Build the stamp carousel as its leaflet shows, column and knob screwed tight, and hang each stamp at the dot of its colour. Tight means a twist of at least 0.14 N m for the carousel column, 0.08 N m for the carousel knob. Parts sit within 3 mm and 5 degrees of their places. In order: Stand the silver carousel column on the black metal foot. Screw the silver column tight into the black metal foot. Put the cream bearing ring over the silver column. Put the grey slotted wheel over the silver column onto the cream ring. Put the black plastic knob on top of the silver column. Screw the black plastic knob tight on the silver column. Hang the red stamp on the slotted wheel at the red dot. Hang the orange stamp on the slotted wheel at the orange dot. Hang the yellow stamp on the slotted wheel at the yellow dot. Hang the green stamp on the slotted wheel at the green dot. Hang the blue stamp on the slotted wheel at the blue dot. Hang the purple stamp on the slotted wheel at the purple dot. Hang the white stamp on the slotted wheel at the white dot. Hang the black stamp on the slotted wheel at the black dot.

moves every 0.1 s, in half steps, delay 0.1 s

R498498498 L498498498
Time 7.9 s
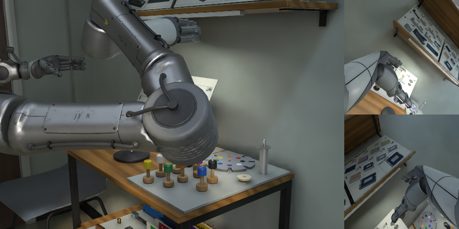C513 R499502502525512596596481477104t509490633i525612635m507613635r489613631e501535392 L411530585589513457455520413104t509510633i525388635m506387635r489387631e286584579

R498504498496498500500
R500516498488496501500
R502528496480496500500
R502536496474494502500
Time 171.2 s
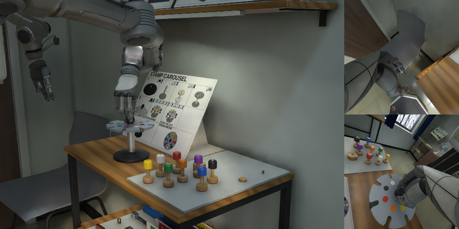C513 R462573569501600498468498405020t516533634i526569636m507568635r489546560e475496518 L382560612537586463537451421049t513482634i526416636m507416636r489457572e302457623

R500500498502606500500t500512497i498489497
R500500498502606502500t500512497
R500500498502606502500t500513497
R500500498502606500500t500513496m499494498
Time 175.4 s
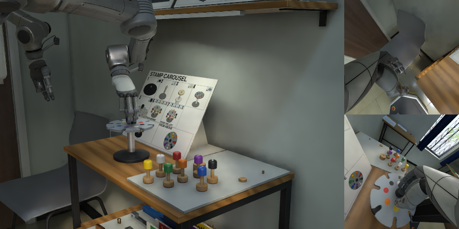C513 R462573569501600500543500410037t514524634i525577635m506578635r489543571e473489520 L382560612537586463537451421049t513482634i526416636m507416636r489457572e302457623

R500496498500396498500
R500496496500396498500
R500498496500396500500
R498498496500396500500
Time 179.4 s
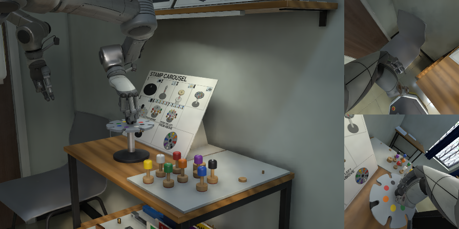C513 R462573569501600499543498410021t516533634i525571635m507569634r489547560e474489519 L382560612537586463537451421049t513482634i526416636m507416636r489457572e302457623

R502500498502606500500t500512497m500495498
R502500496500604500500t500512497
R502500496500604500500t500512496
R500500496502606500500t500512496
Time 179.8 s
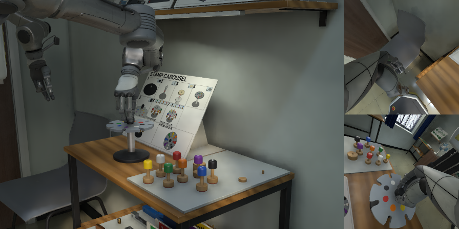C513 R462573569501600498468498405021t516533634i525571635m507569634r489547560e475497517 L382560612537586463537451421049t513482634i526416636m507416636r489457572e302457623

R500500496502606500500t500512496
R500500496502606500500t500512496
R500500496502606502500t500512496
R500500496502608502500t500512496
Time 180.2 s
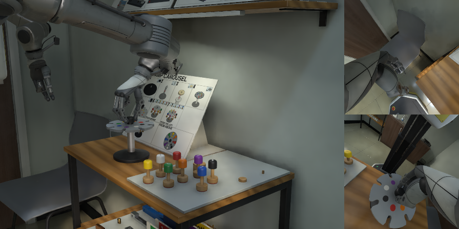C513 R462573569501600498411500455021t516533634i525570635m507569634r489547560e484504505 L382560612537586463537451421049t513482634i526416636m507416636r489457572e302457623

R500500496502606502500t500513497
R498500496502606502500t500513497
R498500498502604502500t500513497
R498498498504586502500t500513497
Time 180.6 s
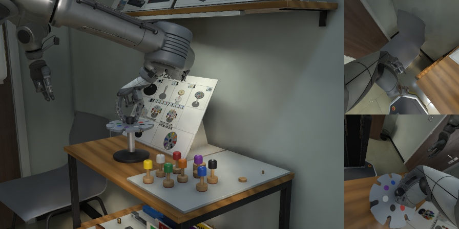C513 R462573570499600498405500531021t516532634i525570635m507568634r489547560e495509485 L382560612537586463537451421049t513482634i526416636m507416636r489457572e302457623

R498498498504564502500t500513496
R498500500502536502500t500513496
Rt500514496
R498498498502502500500t500514496i500496499
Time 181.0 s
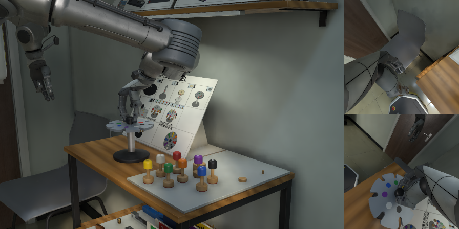C513 R462573570498600499425499566021t515532634i525569635m507568634r489547560e500508474 L382560612537586463537451421049t513482634i526416636m507416636r489457572e302457623

Rt501514496
Rt500514496
Rt500511497i499497499m500498499
R498498498500496500500t500503500i500499500m500499500
R498498498500490500500t500499500i500501500m500501500
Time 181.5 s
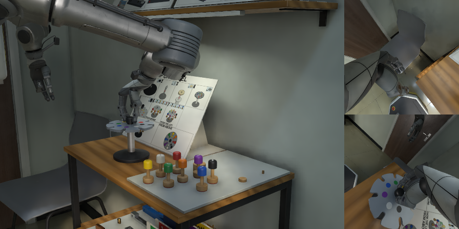C513 R462573570498600500425499566021t516532634i526569635m507568634r489547560e501509473 L382560612537586463537451421049t513482634i526416636m507416636r489457572e302457623

R498498500500472500500
R498500498500450500500t500500499i500501500m500501500
R498500498500424500500t500499500i500501500m500501500
R500498498500404500500t500498500i500503500m500503500
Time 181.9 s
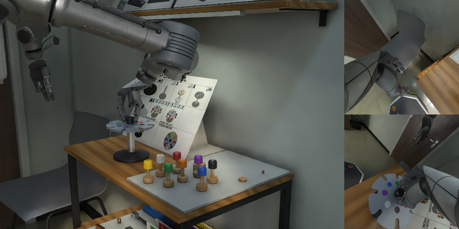C513 R462573570498600499413499549024t515530634i526571635m507569634r489547560e499510477 L382560612537586464537451421049t513482634i526416636m507416636r489457572e302457623

R498498498500394500500t499494500i500506500m500507500r500499503
R498496500500392498500m500508501r500499506
R498496498500394498500m500505501r500499506
R500496496498394498500t500499500r500499506
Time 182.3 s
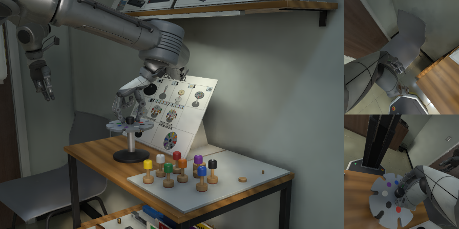C513 R461573570498600500403498477035t514525634i526576635m507575634r489546563e490507496 L382560612537586463537451421049t513482634i526416636m507416636r489457572e302457623

R500496496498394498500r500498505
R500496498498394498500r500498504
R500498498498394498500
R498496498500392496500
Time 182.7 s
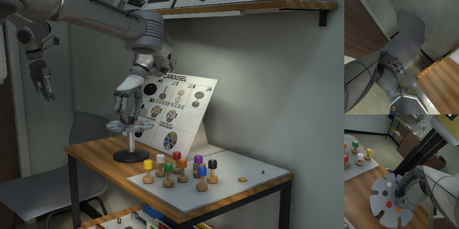C513 R462573569499600499447499415037t514524634i526577635m507577635r489544570e478501513 L382560612537586463537451421049t513482634i526416636m507416636r489457572e302457623

R498496496500392496500
R501496494498394498500
R500496496498394498500
R500496498500394498500
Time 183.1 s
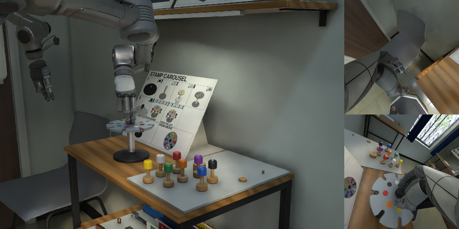C513 R462573569500600499523499403037t514524634i526577635m507577635r489543571e474492519 L382560612537586463537451421049t513482634i526416636m507416636r489457572e302457623

R500498496500394498500
R500498496500396498500
R500496496500396500500
R500496496500396500500
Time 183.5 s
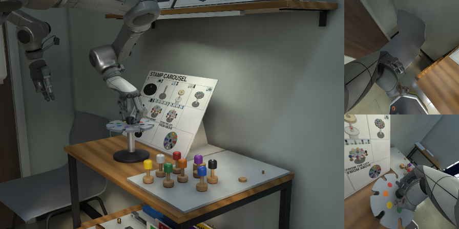C513 R463573569502600500585499448037t514524634i526577635m507577635r489543571e476480519 L382560612537586463537450421049t513482634i526416636m507416636r489457572e302457623

R500496496500396500500
R498496496500396500500
R498498498500396500500
R500498498502396500500
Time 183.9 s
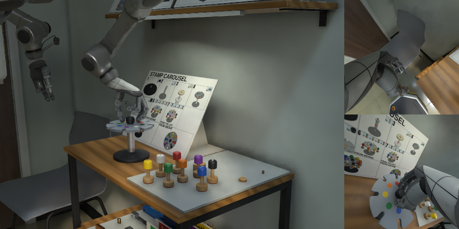C513 R463573569501600501597499524037t514524634i526577635m507577635r489543571e482469514 L382560612537585463537450421049t513482634i526416636m507416636r489457572e302457623

R500498496502396502500
R500496496502396502500
R500496496502396502500
R500498498502400502500e506456480
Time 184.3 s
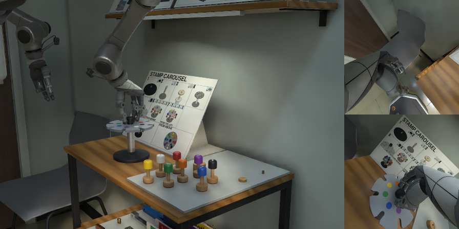C513 R462573570500600501552499586037t514524634i526577635m507577635r489543571e489460504 L382560612537586463537450421049t513482634i526416636m507416636r489457572e302457623

R502498498502416502500
R502496498500438502500
R502496500500466502500
hold
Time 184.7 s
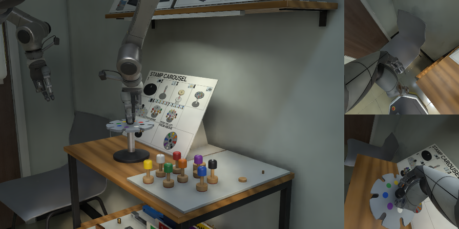C513 R462573570500600501491499600037t514524634i526577635m507577635r489543571e488451503 L382560612537586463537451421049t513482634i526416636m507416636r489457572e302457623

hold
hold
hold
R500498498500504500500t500502500m500499500
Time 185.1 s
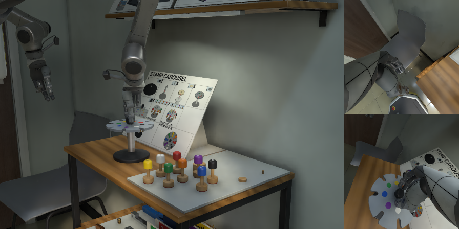C513 R462573570499600501486499599037t514524634i526577635m507577635r489543571e488450503 L382560612537586463537451421049t513482634i526416636m507416636r489457572e302457623

R500498498500506500500t501505500i500496500m500496500
R500498496502510500500t501508500i500492500m500492500
R500498496502514500500t502510500i500490500m500490500e511516491
R498498496500532500500t500502500i500501500m500501500
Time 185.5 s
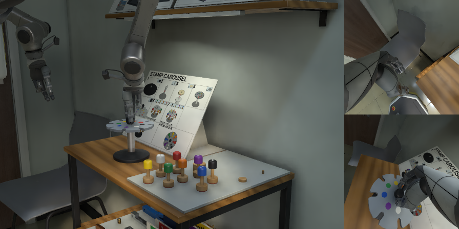C513 R462573570499600501490499600029t515528634i526573635m507573635r489543571e489451502 L382560612537586463537450421049t513482634i526416636m507416636r489457572e302457623

R498498498500554500500t501510497i499500499m500499499r500500498
R498500500500580500500t502521492i498494497m499495496r500500497
R498500500500600500500t503529489i498488496m499489495r500500497e498556518
R498498502500608498500t502527490r500500497
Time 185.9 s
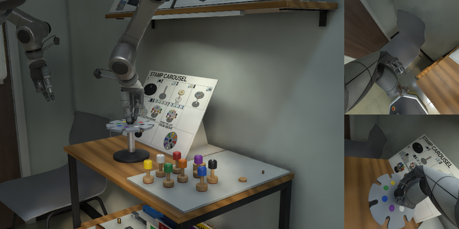C513 R463573570499600501528499596022t515531634i525570634m507569634r489543569e492458499 L382560612537586463537451421049t513482634i526416636m507416636r489457572e302457623

R498498504500610498500t503528490i499488497m500491498r500500497
R498498502500612498500t503528490r500500497
R500498502500612498500t503528490r500501497
R500500502500610498500t503529489m500492496r500501497
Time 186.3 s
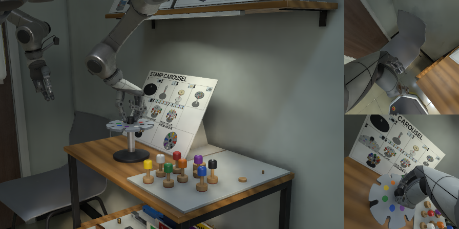C513 R463573569500600501589499546019t516532634i525569634m506566633r489543565e487469508 L382560612537586463537451421049t513482634i526416636m507416636r489457572e302457623

R500500502500610498500t503529489r500501497
R500500502500612500500t503529489
R502500502500612500500t502528489i498488496r500501498
R502500502500612500500t502528489
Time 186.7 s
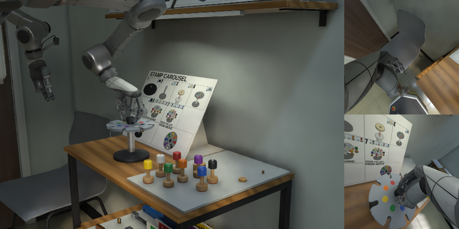C513 R462573569501600501594499466019t516533634i525569635m506567633r489544562e479481516 L382560612537586464537451421049t513482634i526416636m507416636r489457572e302457623

R502500500500610500500t502527489r500502499e468544521
R504500498500610498500t502527490
R504498500500612498500t502527490
R504498498500612500500t502527490
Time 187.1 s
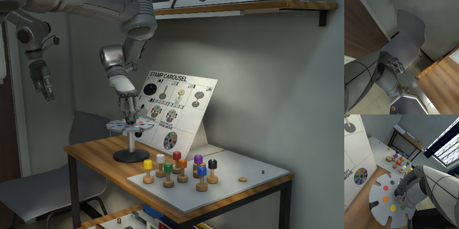C513 R462573569501600499540499408019t516534633i525570635m506567633r489546561e474491520 L382560612537586464537451421049t513482634i526416636m507416636r489457572e302457623

R504498496502606500500t502526490i498486496
R504498496502582500500t502526490i498486495
R504498496502554500500t502526490
R505498494500542500500t502526490
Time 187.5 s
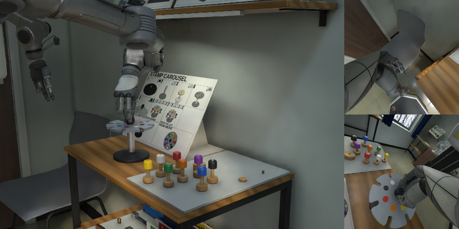C513 R461573569500600498468498405019t516534633i525570635m506568633r489547561e475499516 L382560612537586463537451421049t513482634i526416636m507416636r489457572e302457623

R503498494500540500500t502526490
R502498496502540500500t502526490
R503498494502538500500t502526490
R503498494500528500500t501526490
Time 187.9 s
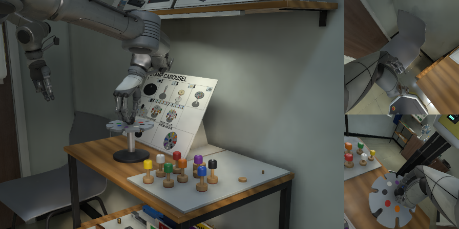C513 R461573569500600498442498419019t516534633i525570634m507568633r489547561e478502512 L382560612537585463537450421049t513482634i526416636m507416636r489457572e302457623

R500498496500486500500t501526490
Rt501527490
R498498496t501526490
Rt501526490m500491497
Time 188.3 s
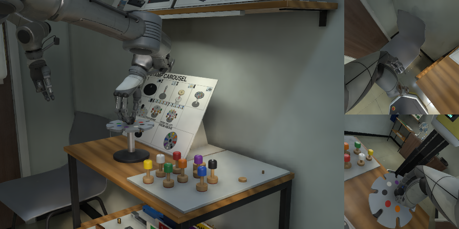C513 R461573569500600498442498419019t516534633i525570634m506567633r489547561e478502512 L382560612537585463537450421049t513482634i526416636m507416636r489457572e302457623

Rt501526490
Rt500514496i499493498m500496498
Rt500501500i500500501m500500499
Rt500499500i500501500m500501500
hold
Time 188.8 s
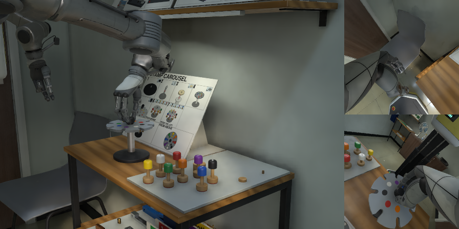C513 R461573569500600498441498419022t515532634i525571635m507568633r489547561e478502512 L382560612537586463537451421049t513482634i526416636m507416636r489457572e302457623

Rt500500499i500501499m500501500
Ri500501500m500501500
Rt499496500i500505500m500505500
Rt499493500i500506501m500508501r500498505
Rt499493500r500497507
Rt499496500m500504501r500497507
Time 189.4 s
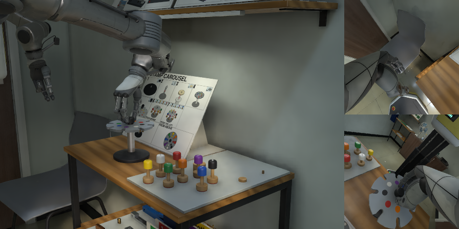C513 R461573569500600498441498419033t515526634i525577635m507575634r489545563e478502512 L382560612537586463537451421049t513482634i526416636m507416636r489457572e302457623

R501482494t500499501i501500500r500499506
R503456492500496498500
R507452485500488496500e516458499
R515474473501476492500r500500501e514460503
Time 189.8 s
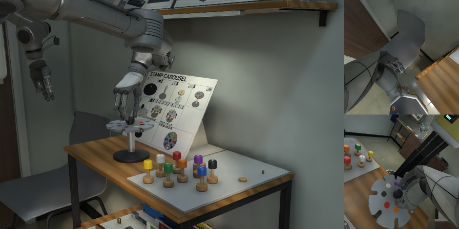C513 R462569569500600499442499418037t514524634i526577635m507577635r489543570e480499511 L382560612537586463537451421049t513482634i526416636m507416636r489457572e302457623

R519492468499466490500e510468497
R521500466499464490500
R519504464499464490500
R519504464499466490500
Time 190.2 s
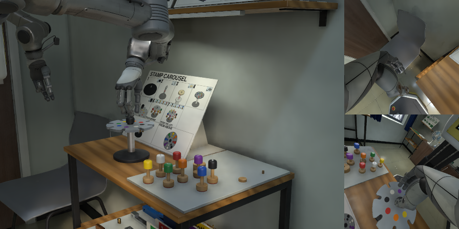C513 R466566563507600500462502408037t514524634i526577635m507577635r489543571e484492510 L382560612537586463537451421049t513482634i526416636m507416636r489457572e302457623

R519504464499466490500
R521504464499464490500
R519504464499464490500
R519504464499466488500
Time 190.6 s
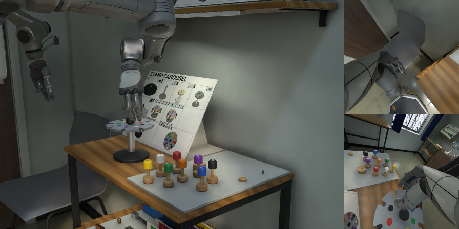C513 R471568556515599503488504401037t514524634i526577635m507577635r489543571e487487507 L382560612537586463537451421049t513482634i526416636m507416636r489457572e302457623

R519506464499466488500
R521504464499464490500
R521502464499464490500
R521504464499466488500
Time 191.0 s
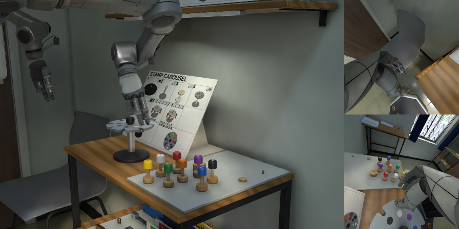C513 R476569549521597507515504401037t514524634i526577635m507577635r489543571e491483503 L382560612537586463537450421049t513482634i526416636m507416636r489457572e302457623

R519506464499466488500
R521504464499466490500
R521504464499466490500
R522506462499466490500
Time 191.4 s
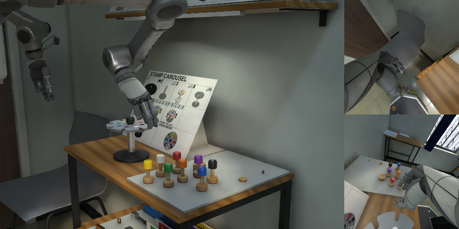C513 R481570541527595515543502410037t514524634i526577635m507577635r489543571e494477499 L382560612537586463537450421049t513482634i526416636m507416636r489457572e302457623

R528510456499464488500
R537514449499466488500
R541518444499468490500
R544520442499472492500
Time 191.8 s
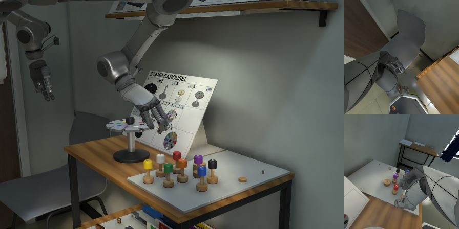C513 R487573533530593521563497422037t514524634i526577635m507577635r489543571e497474494 L382560612537585463537450421049t513482634i526416636m507416636r489457572e302457623

R541520448501478492500e522502458
R534518455501484494500e522512460
R523512468500490496500
hold
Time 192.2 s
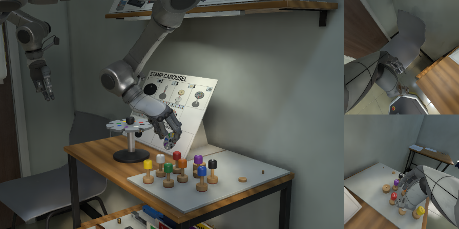C513 R496577523531591527576494435037t514524634i526577635m507577635r489543571e502474485 L382560612537586463537451421049t513482634i526416636m507416636r489457572e302457623

R500500496500498500500
hold
hold
R508518503t500497499i500503500m500503500
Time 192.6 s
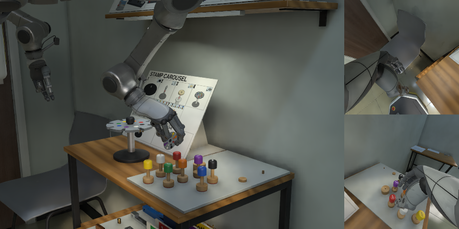C513 R497578521530591527577493437037t514524634i526577635m507577635r489543571e503474484 L382560612537586463537450421049t513482634i526416636m507416636r489457572e302457623

R513538507
R513546509t500498500
R511542509
R509534507
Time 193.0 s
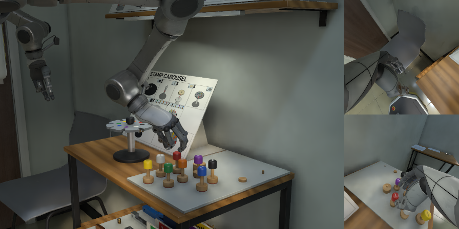C513 R500585523530591527577493437042t514522634i526580635m507580635r489543571e502479485 L382560612537586463537451421049t513482634i526416636m507416636r489457572e302457623

R508524503
R504512500
hold
hold
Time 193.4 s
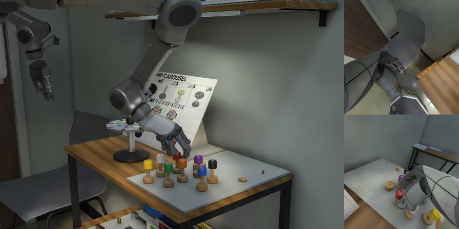C513 R501590525530591527577493437042t514522634i526580635m507580635r489543571e501484486 L382560612537586463537451421049t513482634i526416636m507416636r489457572e302457623

hold
hold
hold
R500498496
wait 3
Rt501504500i500497500m500497500
Rt501508500i500493500m500494500
Rt502510500i500490500m500491500
